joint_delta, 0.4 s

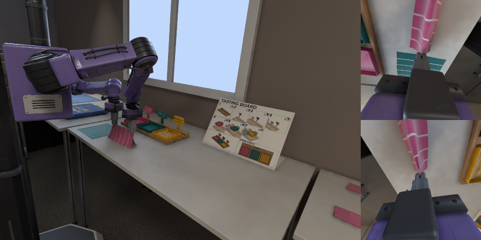R joints 109 8 56 102 -57 -66 -5, 409 14 94, 0 0 -100, 96 29 0, 2. L joints 35 54 127 132 17 124 128, 357 179 91, 0 0 -100, -96 -29 0, 2. Torso joints 787. Base. Camera 87 -960 473, 51 81 -29, 85 -51 8

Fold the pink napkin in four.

R495490524427554450453498 L555491508452528524453499 T498 B500500500
